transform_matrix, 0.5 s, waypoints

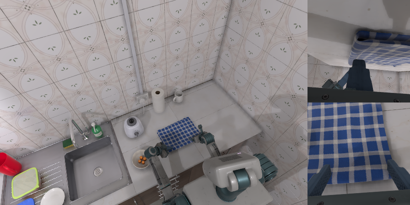R 529 -229 912, 59 0 -81, 0 -100 0, 96. L 527 0 914, 7 -83 -56, 100 8 -1, 0. Camera -10 277 2236, 60 -20 -77, -41 -91 -8
right matrix: 0.808 -0.001 0.589 0.529 0.000 -1.000 -0.002 -0.229 0.589 0.002 -0.808 0.912; gripper: 0.096
left matrix: -0.052 0.996 0.066 0.527 0.557 0.084 -0.826 0.000 -0.829 -0.006 -0.560 0.914; gripper: 0.000

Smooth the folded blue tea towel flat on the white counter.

right matrix: 0.807 -0.001 0.590 0.531 0.016 -1.000 -0.024 -0.228 0.590 0.029 -0.807 0.894
left matrix: -0.052 0.996 0.066 0.524 0.557 0.084 -0.826 0.001 -0.829 -0.007 -0.559 0.892
